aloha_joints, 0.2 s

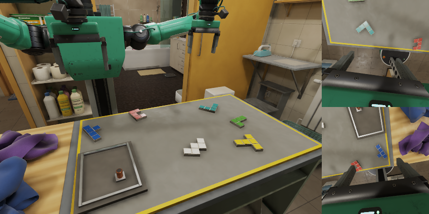R joints 114 20 -93 101 -67 91 -100, 501 -7 295, 0 0 -100, 0 -100 0, 110. L joints 31 101 -8 121 113 -103 28, 371 475 300, 1 -4 -100, -4 -100 4, 110. Torso joints 653. Camera 1032 50 427, -83 29 -48, 33 95 1
[0.543, 1.771, -0.136, 2.116, 1.969, -1.797, 0.488, 1.00, 1.995, 0.355, -1.621, 1.766, -1.163, 1.591, -1.737, 1.00, 0.653]

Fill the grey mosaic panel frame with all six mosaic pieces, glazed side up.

[0.685, 1.719, -0.285, 2.101, 1.921, -1.817, 0.431, 1.00, 1.992, 0.356, -1.624, 1.770, -1.167, 1.587, -1.735, 1.00, 0.656]
